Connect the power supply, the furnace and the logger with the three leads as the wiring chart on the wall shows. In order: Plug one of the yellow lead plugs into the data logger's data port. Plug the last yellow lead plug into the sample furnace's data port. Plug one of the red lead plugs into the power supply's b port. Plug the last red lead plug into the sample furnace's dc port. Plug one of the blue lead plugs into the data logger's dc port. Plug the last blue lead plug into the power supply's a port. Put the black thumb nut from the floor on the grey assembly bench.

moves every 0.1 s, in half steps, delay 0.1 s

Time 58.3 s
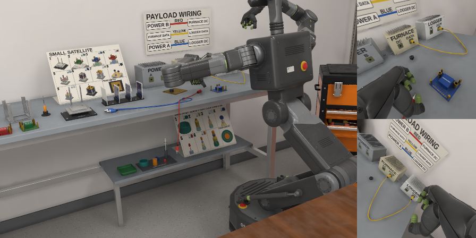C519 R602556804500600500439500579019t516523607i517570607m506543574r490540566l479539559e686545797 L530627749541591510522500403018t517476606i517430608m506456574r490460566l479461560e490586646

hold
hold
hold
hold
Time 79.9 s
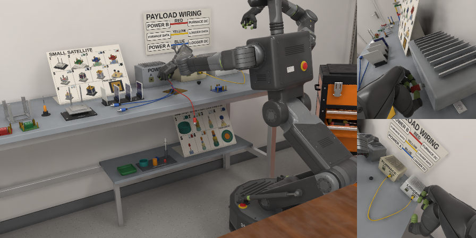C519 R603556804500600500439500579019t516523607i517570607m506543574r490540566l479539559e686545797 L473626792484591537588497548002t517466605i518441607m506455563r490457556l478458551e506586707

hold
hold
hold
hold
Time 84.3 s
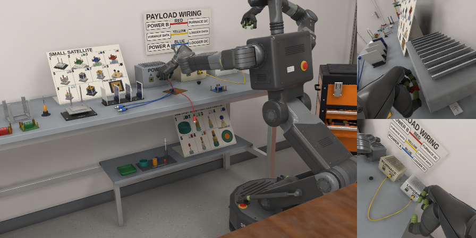C519 R603556804500600500439500579019t516523607i517570607m506543574r490540566l479539559e686545797 L472626794483591537588497548002t515465605i520440607m506455563r490457556l478458551e509584710

hold
hold
hold
hold
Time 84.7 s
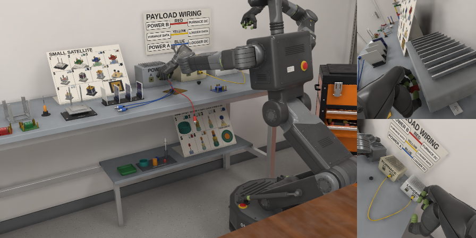C519 R603556804500600500439500579019t516523607i517570607m506543574r490540566l479539559e686545797 L472626794483591537588497548002t515465605i520440607m506455563r490457556l478458551e509584710

hold
hold
hold
hold
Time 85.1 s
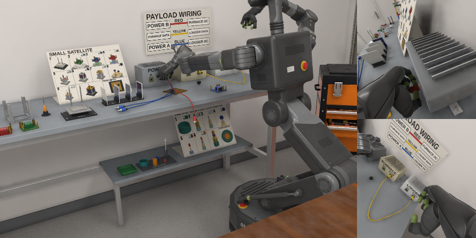C519 R603556804500600500439500579019t516523607i517570607m506543574r490540566l479539559e686545797 L472626794483591537588497548002t515465605i520440607m506455563r490457556l478458551e509584710

hold
hold
hold
hold
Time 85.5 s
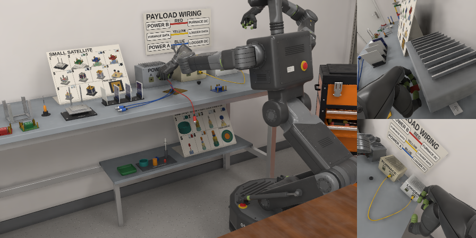C519 R603556804500600500439500579019t516523607i517570607m506543574r490540566l479539559e686545797 L472626794483591537588497548002t515465605i520440607m506455563r490457556l478458551e509584710

hold
hold
hold
hold
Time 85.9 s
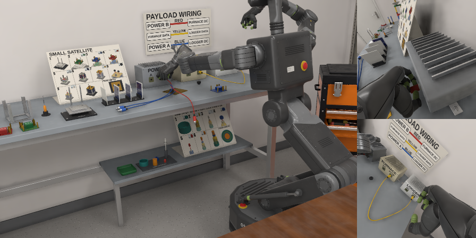C519 R603556804500600500439500579019t516523607i517570607m506543574r490540566l479539559e686545797 L472626794483591537588497548002t515465605i520440607m506455563r490457556l478458551e509584710

hold
hold
hold
hold
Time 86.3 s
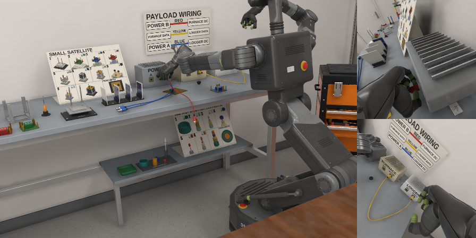C519 R603556804500600500439500579019t516523607i517570607m506543574r490540566l479539559e686545797 L472626794483591537588497548002t515465605i520440607m506455563r490457556l478458551e509584710

hold
hold
hold
hold
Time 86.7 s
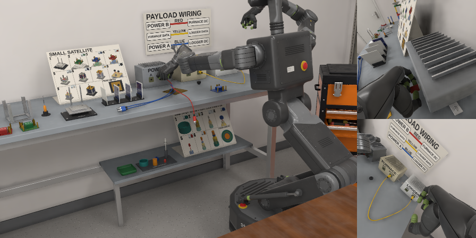C519 R603556804500600500439500579019t516523607i517570607m506543574r490540566l479539559e686545797 L472626794483591537588497548002t515465605i520440607m506455563r490457556l478458551e509584710

hold
hold
hold
hold
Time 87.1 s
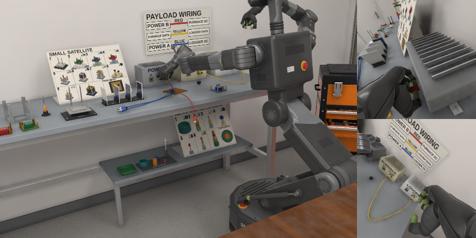C519 R603556804500600500439500579019t516523607i517570607m506543574r490540566l479539559e686545797 L472626794483591537588497548002t515465605i520440607m506455563r490457556l478458551e509584710

Lt503485492
hold
hold
hold
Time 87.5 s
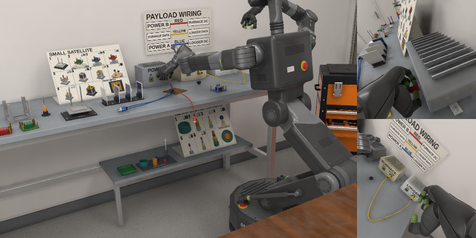C519 R603556804500600500439500579019t516523607i517570607m506543574r490540566l479539559e686545797 L472626794483591537588497548002t515465605i520440607m506455563r490457556l478458551e509584710

hold
hold
hold
hold
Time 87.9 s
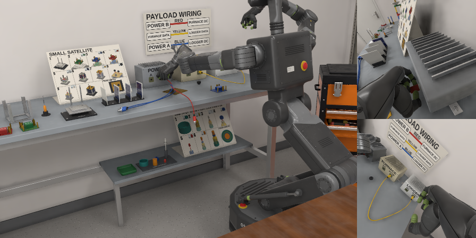C519 R603556804500600500439500579019t516523607i517570607m506543574r490540566l479539559e686545797 L472626794483591537588497548002t515465605i520440607m506455563r490457556l478458551e509584710

hold
hold
hold
hold
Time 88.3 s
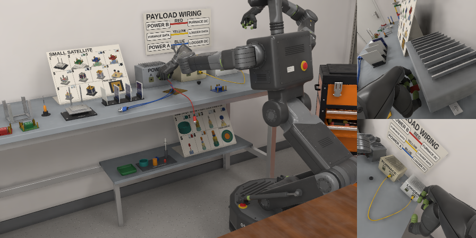C519 R603556804500600500439500579019t516523607i517570607m506543574r490540566l479539559e686545797 L472626794483591537588497548002t515465605i520440607m506455563r490457556l478458551e509584710

hold
hold
hold
hold
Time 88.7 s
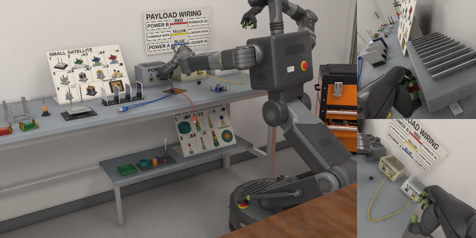C519 R603556804500600500439500579019t516523607i517570607m506543574r490540566l479539559e686545797 L472626794483591537588497548002t515465605i520440607m506455563r490457556l478458551e509584710

hold
hold
hold
hold
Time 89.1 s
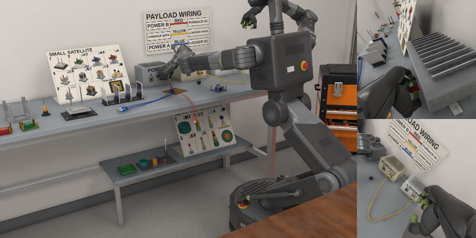C519 R603556804500600500439500579019t516523607i517570607m506543574r490540566l479539559e686545797 L472626794483591537588497548002t515465605i520440607m506455563r490457556l478458551e509584710

hold
hold
hold
hold
